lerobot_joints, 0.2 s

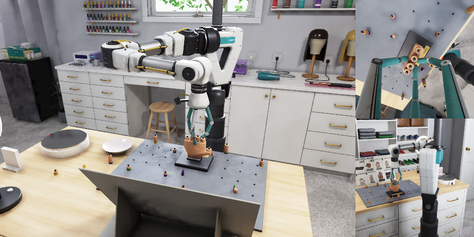R joints 77 80 -83 120 -96 86 86, 375 -336 113, 1 -1 -100, -69 73 -2, 21, tips 0 -26 199, 11 7 197, -9 7 197. Torso joints 444. Base. Camera 1187 -799 611, -83 39 -40, 42 91 -1
{"j1.pos": 77.4, "j2.pos": 80.5, "j3.pos": -83.1, "j4.pos": 119.6, "j5.pos": -96.2, "j6.pos": 86.0, "j7.pos": 86.0, "grip.pos": 12, "thumb_x.pos": 0.0, "thumb_y.pos": -25.9, "thumb_z.pos": 198.8, "index_x.pos": 11.0, "index_y.pos": 6.7, "index_z.pos": 196.8, "middle_x.pos": -8.7, "middle_y.pos": 7.4, "middle_z.pos": 197.2, "t1.pos": 443.9, "forward.pos": 0.0, "left.pos": 0.0, "turn_left.pos": 0.0}

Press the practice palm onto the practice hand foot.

{"j1.pos": 77.2, "j2.pos": 80.5, "j3.pos": -83.2, "j4.pos": 119.5, "j5.pos": -96.4, "j6.pos": 85.7, "j7.pos": 85.9, "grip.pos": 3, "thumb_x.pos": 0.0, "thumb_y.pos": 0.6, "thumb_z.pos": 190.3, "index_x.pos": 8.5, "index_y.pos": -8.3, "index_z.pos": 193.3, "middle_x.pos": -3.2, "middle_y.pos": -12.1, "middle_z.pos": 191.6, "t1.pos": 443.9, "forward.pos": 0.0, "left.pos": 0.1, "turn_left.pos": 0.0}
